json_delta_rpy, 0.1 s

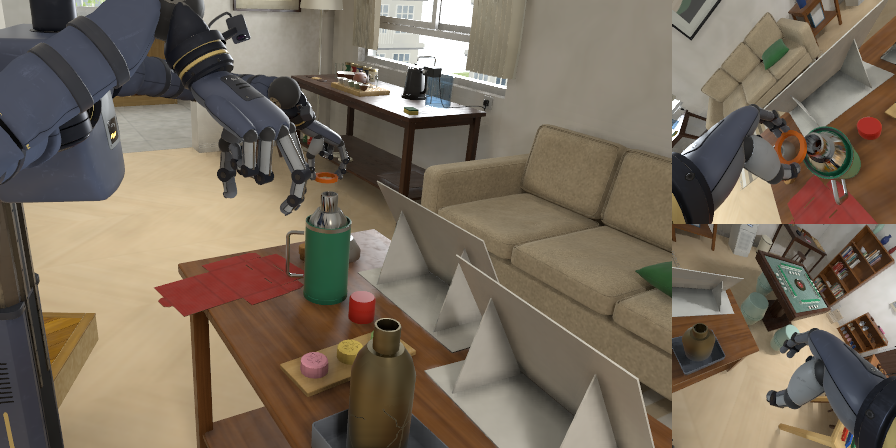R 351 -482 522, 0 0 -100, 79 -61 0, 65, tips 15 7 124, 24 86 126, 6 86 126, -10 40 66, -22 39 60. L 572 231 315, 0 0 -100, -98 -18 0, 50, tips 15 -13 124, 24 -78 126, 7 -77 125, -10 -42 56, -22 -41 51. Camera 297 -1121 749, 20 90 -38, 98 -20 5

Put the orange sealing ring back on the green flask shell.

{"left": {"position": {"x": 0.4, "y": -7.5, "z": -5.0}, "rotation": {"roll": -0.1, "pitch": 0.2, "yaw": -0.6}, "grip": 0.36}}
